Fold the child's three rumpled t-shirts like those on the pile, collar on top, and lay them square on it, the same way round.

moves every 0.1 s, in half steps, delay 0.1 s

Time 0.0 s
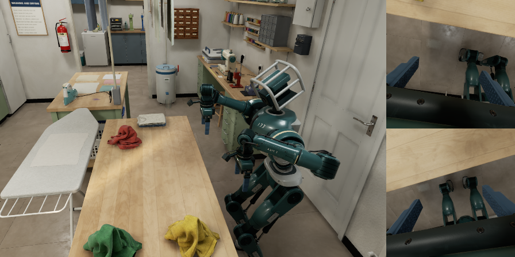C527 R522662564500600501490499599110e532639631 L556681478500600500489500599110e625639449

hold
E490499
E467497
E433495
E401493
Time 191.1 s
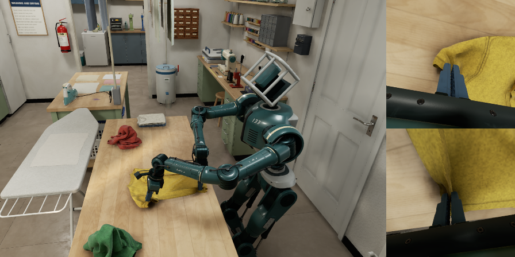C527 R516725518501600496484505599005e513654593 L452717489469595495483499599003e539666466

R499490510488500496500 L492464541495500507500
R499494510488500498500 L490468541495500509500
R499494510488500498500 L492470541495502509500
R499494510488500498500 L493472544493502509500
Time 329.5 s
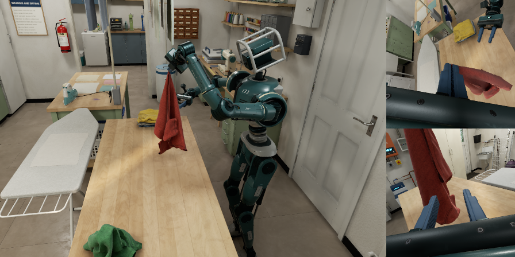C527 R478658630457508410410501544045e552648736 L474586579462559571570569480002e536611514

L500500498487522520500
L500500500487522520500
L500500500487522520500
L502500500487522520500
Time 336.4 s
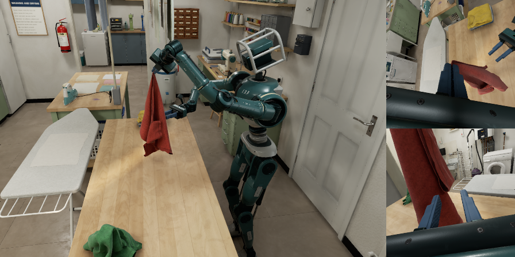C527 R462662600426504433433501574036e519648710 L455586571452562562576565494002e534605522

hold
hold
hold
hold
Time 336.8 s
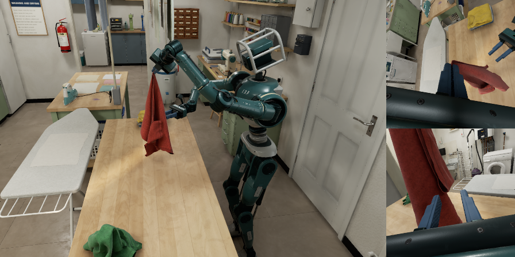C527 R462662600426504433433501574036e519648710 L455586571452562562576565494002e534605522

hold
hold
hold
hold
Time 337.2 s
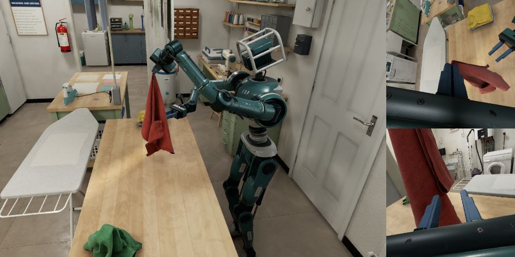C527 R462662600426504433433501574036e519648710 L455586571452562562576565494002e534605522

hold
R499498496500500500505
R497498491
R496496485
R493494479500502500497
R488494472
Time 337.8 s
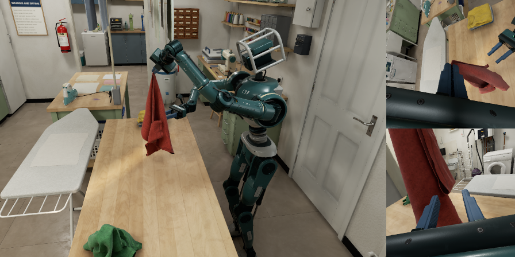C527 R461661598426504433433501574041e518648708 L455586571452562562576565494002e534605522

R483498469
R477500470
R472502473
R475502480
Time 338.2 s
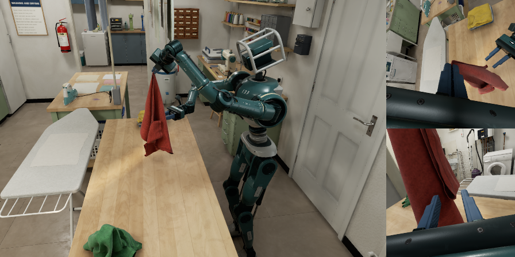C527 R458661592425504434434501575038e514648702 L455586571452562562576565494002e534605522

R480504487
R485504492
R491502494
hold
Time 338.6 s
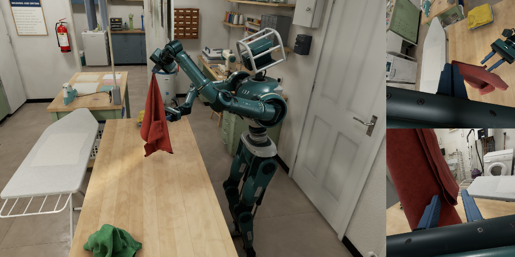C527 R453661588425504434434501575038e512649698 L455586571452562562576565494002e534605522

hold
hold
R500500500500500500462
hold
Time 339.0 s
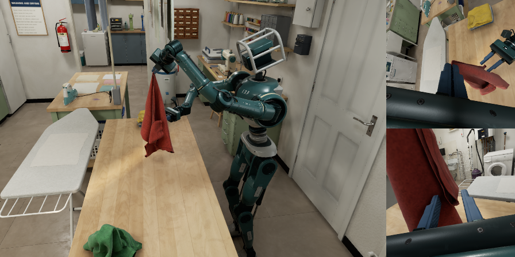C527 R453661588425504434434501575038e512649697 L455586571452562562576565494002e534605522

hold
hold
hold
hold
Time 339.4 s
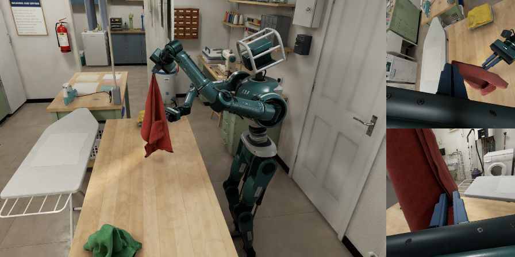C527 R453661588425504434434501575006e512649697 L455586571452562562576565494002e534605522

hold
hold
hold
hold
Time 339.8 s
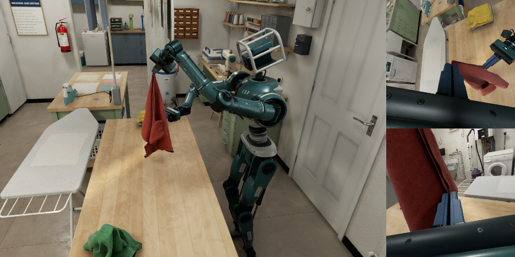C527 R453661588425504434434501575003e512649697 L455586571452562562576565494002e534605522

hold
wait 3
R499498506502498500500 L502500498500498500500
R500494512 L505502495500496498500
R502488523506496499500 L508506489501496496500
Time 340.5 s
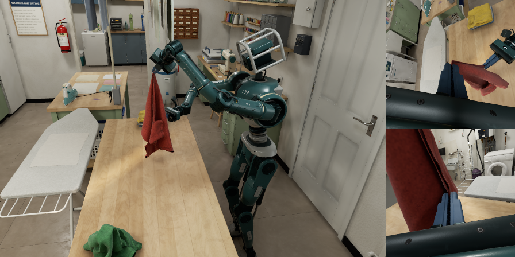C527 R453661589426505433433500574003e512648698 L455586571451562561576565495002e534605522

R505482529511492498500e507450534 L512508486503494494500
R506476537512488498500e506406537 L517510481503492494500
R507472542515488496500e509376534 L522510477503492492500
R509468546519488497500e520368530 L526512476504492490500
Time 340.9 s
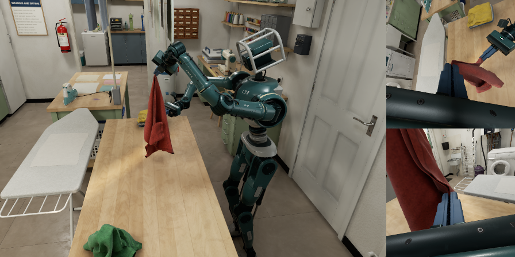C527 R454657595430510429429496570003e513637704 L458588568450563560578562500002e535607518

R513464547519486497500 L530514478506490491500
R512464549521486495500 L530520478506488491500
R509456542521484495500 L530514478504490490500
R512456538523484496500 L530516478502490490500
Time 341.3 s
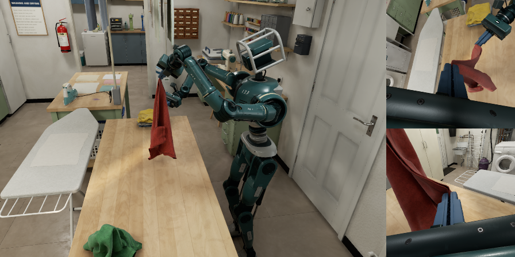C527 R456649605438522425422488561003e519613710 L464591563450564558582557508002e538611510

R516454537525486498500 L530516480502490490500e519508471
R521452534526486500500 L531516481502490490500
R524452528526484500500 L533516481500492490500
R524450526524484500500e547444499 L533516481499492492500
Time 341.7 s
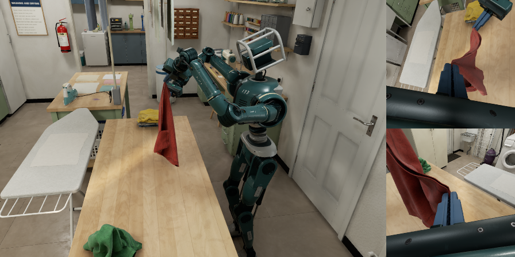C527 R460640613447536424415479549003e529594712 L471595559450567555585551515002e542614504

R522450526524486500500e542462505 L529516482499492492500
R522450526526486500500 L529516484501492492500
R522452524524486500500e528490515 L529516486502492490500
R525450520524484500500 L526516488499492492500
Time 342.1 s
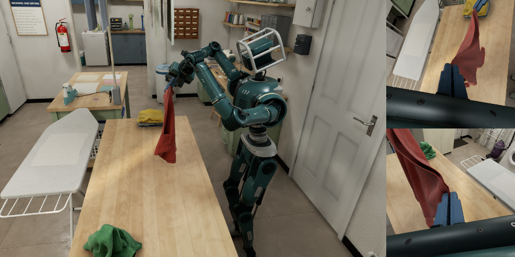C527 R465629619455550426411471535003e539584713 L477598556451569553587546520002e546616499

R525452520524484502500e512504514 L524514490499492494500
R526450516524482502500 L526514492499494494500
R522450514522482502500e499504504 L526512492499494494500
R523448510522482504500e494502497 L524514492499494494500
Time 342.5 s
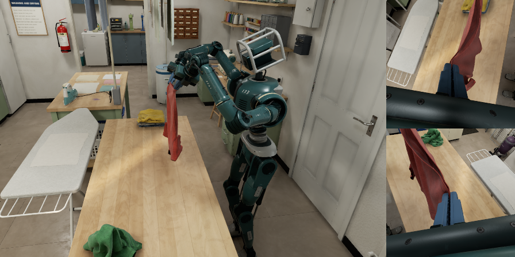C527 R470618624463562431408465519003e542584716 L483601554452572550587542525002e550618495

R521452509522482504500 L523514494499494494500
R519456507520484501500e490496488 L521512497499496496500
R516464503516486501500e485502490 L516508499498496498500
R510478502512490502500 L510506500500498498500
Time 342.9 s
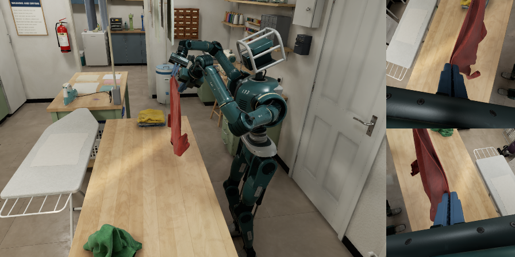C527 R474608626469571437408462502003e541584715 L488604553452574547588539528002e552619493

R508486501506494501500e492504497 L506504499500498498500
R504492501504498501500
hold
R500500500
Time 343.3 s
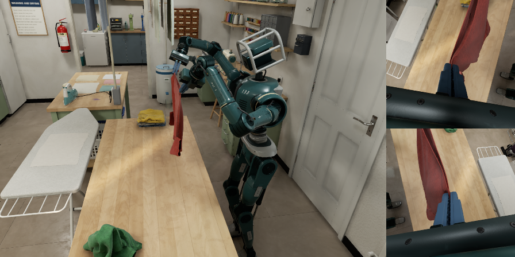C527 R476605626471574440408461497003e539584713 L489605552452575546588538529002e553619492

hold
hold
hold
hold
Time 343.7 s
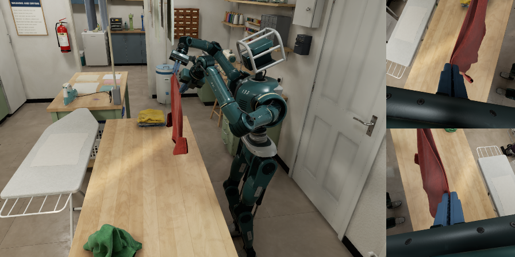C527 R476606626471574440408461497003e539584713 L489605552452575546588538529002e553619492

hold
hold
hold
hold
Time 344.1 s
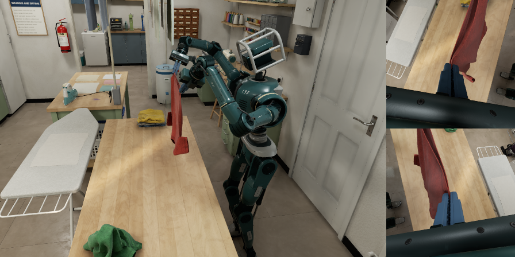C527 R476606626471574440408461497003e539584713 L489605552452575546588538529002e553619492

hold
hold
hold
hold
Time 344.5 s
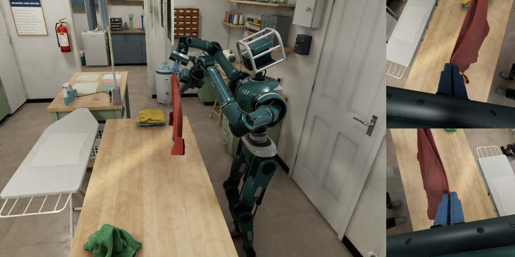C527 R476606626471574440408461497003e539584713 L489605552452575546588538529002e553619492

hold
hold
hold
hold
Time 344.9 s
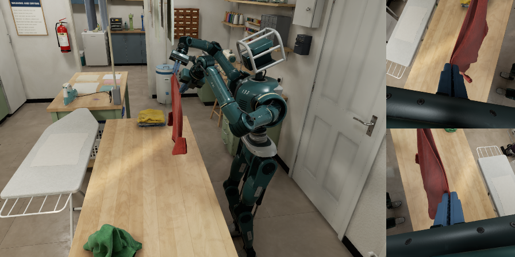C527 R476606626471574440408461497003e539584713 L489605552452575546588538529002e553619492

hold
hold
hold
hold
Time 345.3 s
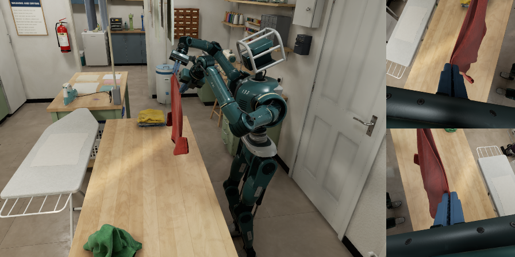C527 R476606626471574440408461497003e539584713 L489605552452575546588538529002e553619492

hold
hold
hold
hold
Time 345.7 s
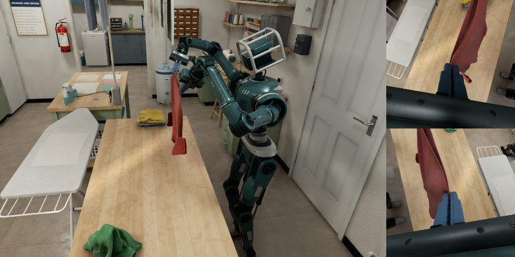C527 R476606626471574440408461497003e539584713 L489605552452575546588538529002e553619492

hold
hold
hold
hold
hold
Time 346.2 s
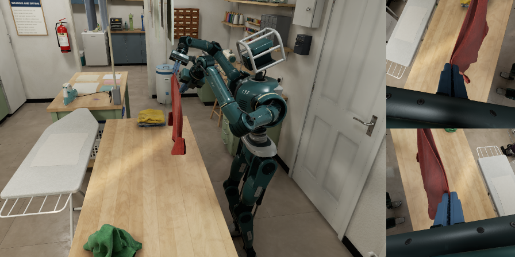C527 R476606626471574440408461497003e539584713 L489605552452575546588538529002e553619492

hold
hold
hold
hold
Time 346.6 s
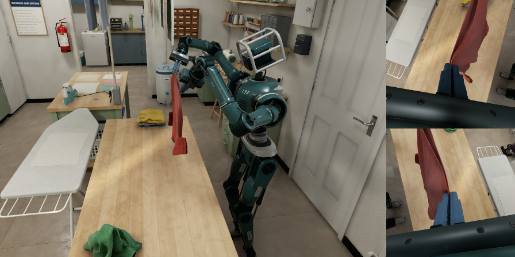C527 R476606626471574440408461497003e539584713 L489605552452575546588538529002e553619492

hold
hold
hold
hold
hold
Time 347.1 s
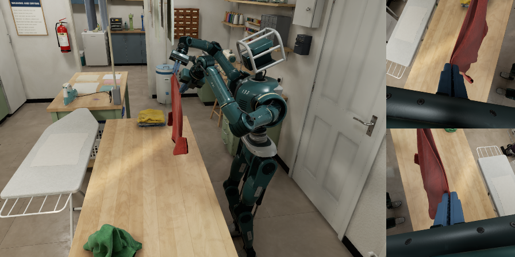C527 R476606626471574440408461497003e539584713 L489605552452575546588538529002e553619492

hold
hold
hold
hold
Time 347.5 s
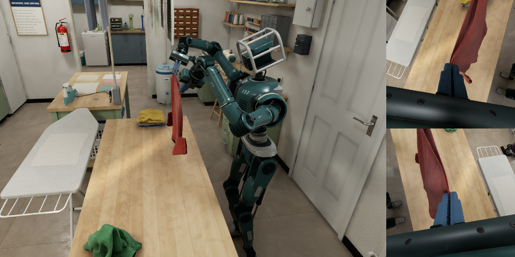C527 R476606626471574440408461497003e539584713 L489605552452575546588538529002e553619492

hold
hold
R508500501 L508500499500500498500
R516500501499500496500e498512510 L518500501501500496500
R532500505499500492500 L532498503503498492500
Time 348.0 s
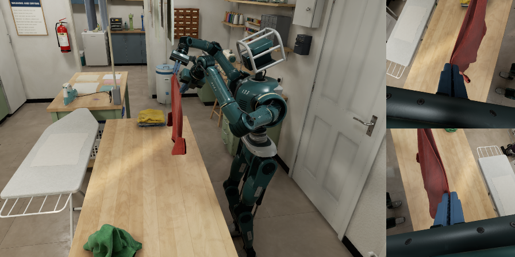C527 R477606626471574440408461497003e539584714 L490605552453575547588537529002e553619492

R545504509500500488500 L546500505504498488500
R561506510501502484500e513514522 L563502508505498485500
R573510512502504478500e510522526 L577506510505498481500
R577512514502504476500 L581508511506496477500
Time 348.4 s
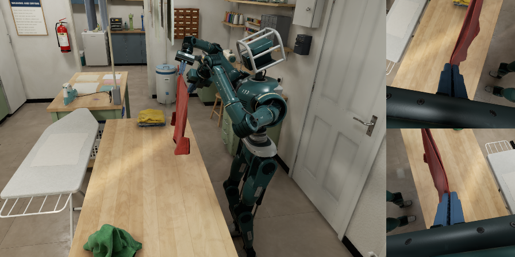C527 R487607628478577440404471498003e541587718 L501605554459577548590529531002e556619490

R579512515500502474500 L581510511508496475500e527496484
R577514512500502474500e511522522 L579510511508496473500
R573516512502504474500 L575512510506498475500
R567526513507502481500 L567522511501500480500
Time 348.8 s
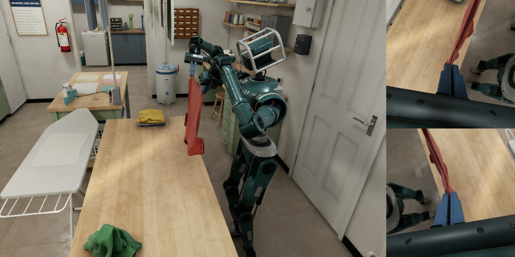C527 R504609631490580441401489501003e544592723 L518607557471581551593511536002e562619486

R565538513510498487500 L561536510494502485500
R557548511511496494500 L553550511491504491500
R547556510511494496500 L547560510491504492500
R539566506511494496500 L539566506491504491500
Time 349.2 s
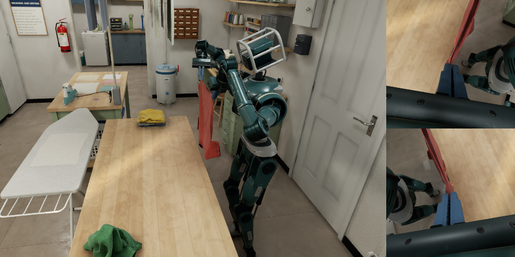C527 R517618634497585447400496500003e546596727 L530616559479585549594503534002e566620484

R532572505511496496500 L532570503491504491500
R520576503509498495500e501514506 L520572499493504493500
R510576500507498495500 L511572498495504495500
R505578497505496497500 L507576497497502495500
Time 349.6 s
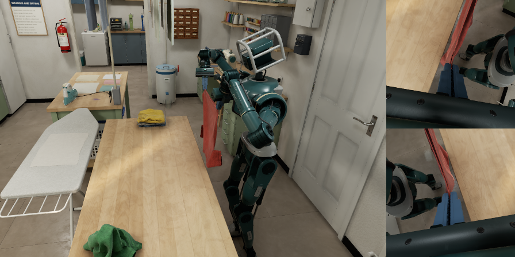C527 R523634635501588453400500497003e547600729 L536631560485588544595500531002e571626481

R502578498505498497500 L502576498497502495500
R502578500 L500578500
R500576500504498499500e490514498 L498580500496502497500
R502576498 L498580502e523520494
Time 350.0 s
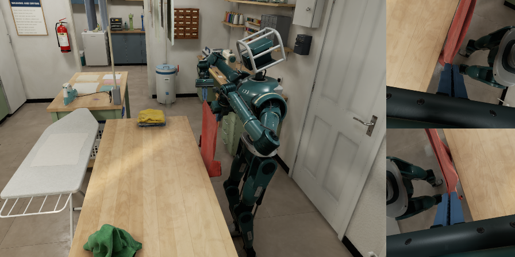C527 R523651635504590456400502496003e544604730 L536648560488590543595498530002e577632479

R503572496504498499500 L498576502498502498500
R502562498 L500562502498502498500
R500550500502500498500e485504495 L500552502498500498500
R498534502 L500536500
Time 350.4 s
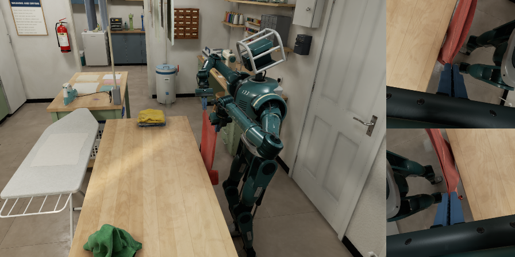C527 R523665634505591458400503494003e541607729 L536663560491591541596497529002e581637478

R498520502 L500524498
R498510500
L500502500
hold
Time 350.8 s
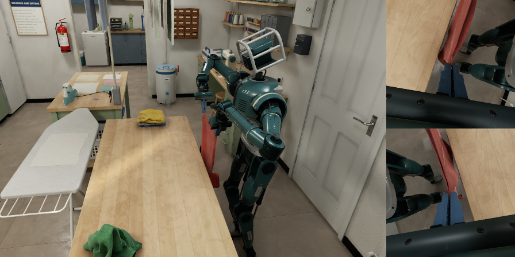C527 R523669634505591458400503494003e540608728 L536667560491591541596497529002e583637478

hold
hold
R500506500e500506500 L500506500e496512501
R500520500e500520500 L500520500e496526501
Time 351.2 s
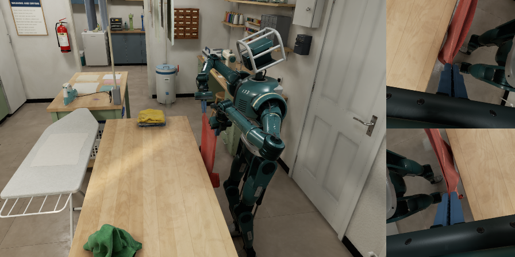C527 R523669634505591458400503494003e540608728 L536667560491591541596497529002e583637478

R500536500e500534500 L500538500e498538502
R500550500e498544500 L500550500e500544500
R502554500e498546500 L500554500e500546500
R502548500e500544500 L500548500e500544500
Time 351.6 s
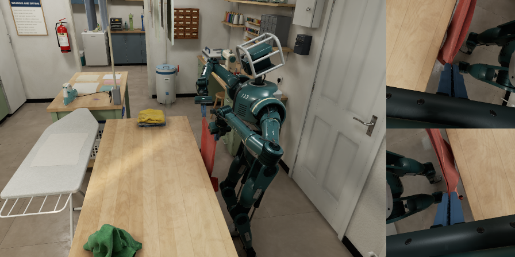C527 R523678634505591458400503494003e539614728 L536676560491591541596497529002e583645478

R500544500e500544500 L500544498e498544500
R498542500e500546500 L500542498e498544500
R500540500e500546500 L500540500e496544501
R500528500e502538500 L500528500e494538501
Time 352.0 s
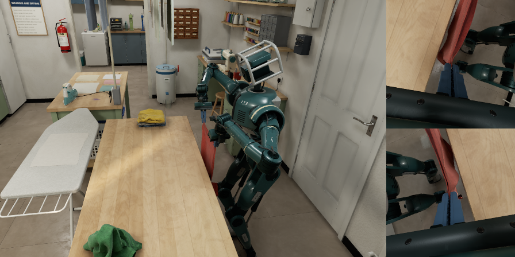C527 R523688634505591458400503494003e539624728 L536686560491591541596497529002e583654478

L500512500
hold
hold
hold
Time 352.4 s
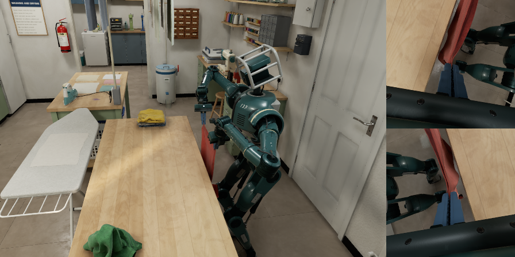C527 R523690634505591458400503494003e540628728 L536688560491591541596497529002e583659478

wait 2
E500509
E500532
E500562
E500583
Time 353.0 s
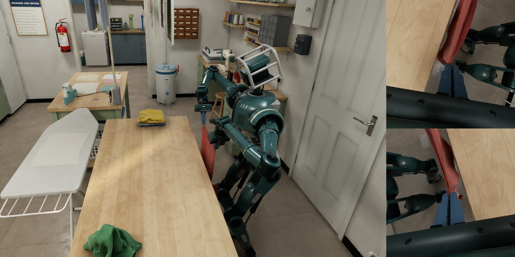C527 R523690634505591458400503494003e540628728 L536688560491591541596497529002e583659478

E500584
E500562
hold
hold
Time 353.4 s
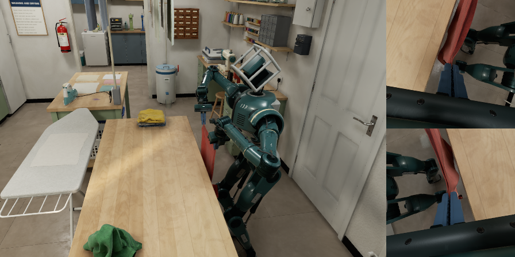C527 R523690634505591458400503494003e540628728 L536688560491591541596497529002e583659478

hold
hold
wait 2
R498506502 L498504500
R494510501 L496510499
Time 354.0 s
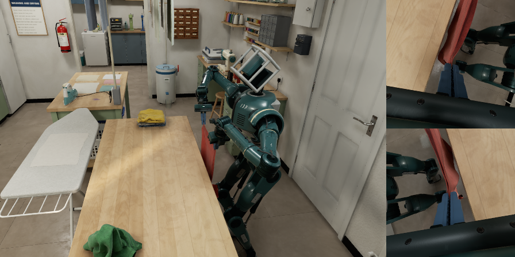C527 R523690634505591458400503494003e540628728 L536688560491591541596497529002e583659478

R490518498e490512498 L490518496
R486526498 L485526495
R478534496 L479536495500502498500
R472538497 L472542496
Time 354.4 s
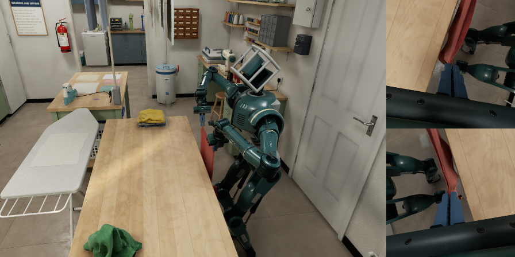C527 R521694634505591458400503494003e538630728 L534692559491591541596496529002e583661478

R468540497498500500500 L466542495
R464538496498500500500 L462540494
R460536496 L463538492
R454534497 L463534492502498500500
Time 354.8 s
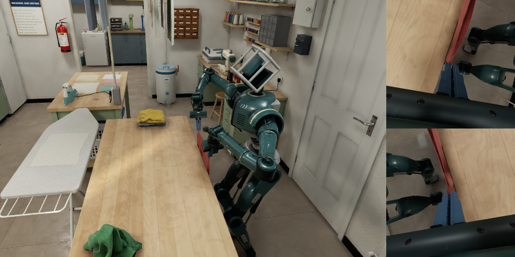C527 R514702633506590457400504494003e533633725 L527701558492591541596496528002e581665479

R452530494498502500500 L459528491
R453526492 L453524490502498500500
R449520492498504498500 L449520492502496498500
R447518491498506498500 L448520494502494498500
